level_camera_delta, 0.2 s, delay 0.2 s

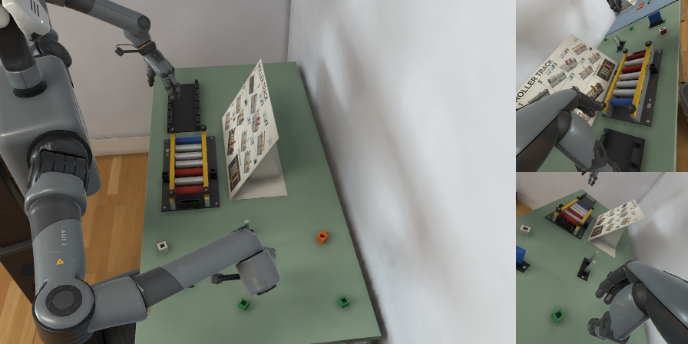R 4 979 576, 0 100 -1, 10 0 99, 33, tips 17 22 123, 26 71 125, 6 71 125, -13 40 67. L -333 978 1340, 1 100 0, -81 1 59, 96, tips 16 13 122, 29 -106 123, 6 -107 125, -13 -41 66. Base. Camera 1932, 1 72 69, 100 -1 0

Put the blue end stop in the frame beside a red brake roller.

R500500500500500500499t500500500i500500500m500499500r500501500 L526507419500510500474t500482502i498520501m500519500r500500500 B500500500
